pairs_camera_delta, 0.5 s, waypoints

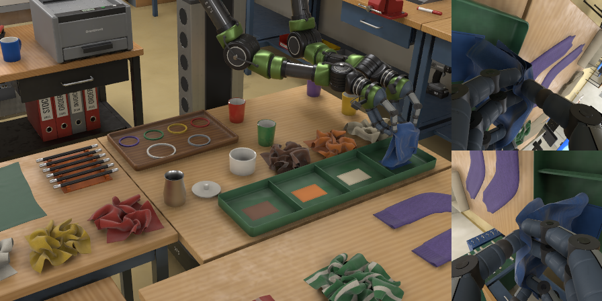R 505 -64 1847, 47 87 -12, -42 35 84, 0, tips 0 -8 145, 12 4 146, -12 4 147. L 581 -87 1888, 32 92 -21, 61 -37 -70, 0, tips 0 3 144, 12 -14 144, -12 -9 147. Base. Camera 1003, 1 -86 -50

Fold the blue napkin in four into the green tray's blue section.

R: position x=+22 y=+13 z=-35 rotation rx=+1.7 ry=-0.3 rz=+0.6 grip=+1 thumb thumb_x=+0 thumb_y=+16 thumb_z=-8 index index_x=+0 index_y=-11 index_z=-5 middle middle_x=+0 middle_y=-14 middle_z=-7 | L: position x=+23 y=+13 z=-35 rotation rx=+1.8 ry=-0.3 rz=+0.7 thumb thumb_x=+0 thumb_y=-13 thumb_z=-6 index index_x=+0 index_y=+4 index_z=-1 middle middle_x=+0 middle_y=+16 middle_z=-7 | base forward=+0 left=+0 turn_left=+0.0
